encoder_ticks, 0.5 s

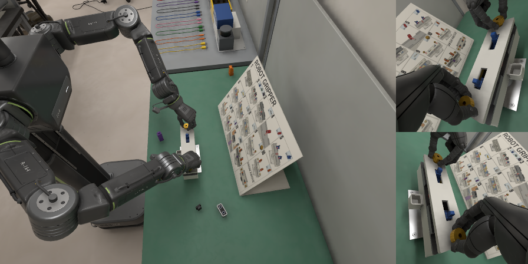R joints 92 52 -118 93 96 -27 -9, 558 -212 123, 0 0 -100, 71 71 0, 14, tips 8 18 104, 21 44 105, 5 46 105, -9 35 48, -18 35 43. L joints 94 16 -121 89 58 -35 62, 558 -27 122, -1 0 -100, -82 57 0, 14, tips 17 -18 105, 20 -45 105, 5 -45 104, -8 -35 48, -18 -35 43. Torso joints 796. Base. Camera 614 -592 912, -2 56 -83, 100 -7 -7
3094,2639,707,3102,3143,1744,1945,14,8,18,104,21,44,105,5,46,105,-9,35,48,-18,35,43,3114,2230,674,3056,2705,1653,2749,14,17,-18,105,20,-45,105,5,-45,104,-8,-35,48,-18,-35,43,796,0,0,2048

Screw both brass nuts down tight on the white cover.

3128,2626,654,3130,2965,1768,2219,0,23,67,75,13,20,91,3,24,90,-9,35,47,-18,35,43,3126,2226,647,3027,2816,1741,2572,0,15,-66,78,14,-22,93,3,-26,91,-9,-36,47,-18,-35,43,798,0,0,2048
